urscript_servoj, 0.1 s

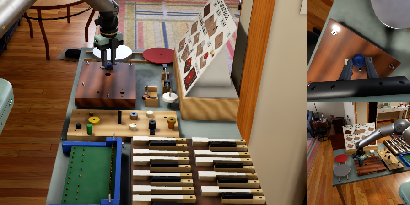R joints -39 48 11 82 -11 50 -74, 460 437 833, 0 0 -100, 80 60 0, 30. Torso joints 484. Base. Camera 544 -1274 1673, 5 86 -51, 100 -3 5
servoj([-0.6839, 0.8453, 0.1896, 1.4381, -0.1837, 0.8773, -1.2843])
rq_move(185)
set_torso([0.484])
set_base([0.000, 0.000, 0.0000])

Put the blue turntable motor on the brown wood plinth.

servoj([-0.6848, 0.8563, 0.1883, 1.4397, -0.1864, 0.8649, -1.2824])
rq_move(255)
set_base([0.000, 0.000, 0.0001])
